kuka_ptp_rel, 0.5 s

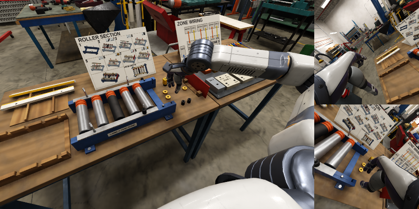R joints 98 75 -95 122 63 -69 56, 511 -321 157, -1 0 -100, 100 -6 -1, 32, tips 15 23 124, 23 70 126, 6 70 125, -10 41 66, -21 39 59. L joints 97 98 -58 129 81 -68 35, 441 395 374, 42 0 -91, -91 0 -42, 96, tips 15 12 123, 21 -106 124, 4 -106 125, -13 -107 122, -28 -104 102. Torso joints 683. Base. Camera 121 -36 545, 61 -31 -72, -45 -89 0

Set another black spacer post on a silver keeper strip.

R: PTP_REL {A1 -7.62, A2 5.37, A3 -2.60, A4 -7.63, A5 -0.85, A6 14.15, A7 -11.68}
L: PTP_REL {A1 0.01, A2 0.10, A3 -0.01, A4 0.01, A5 0.06, A6 0.06, A7 -0.06}
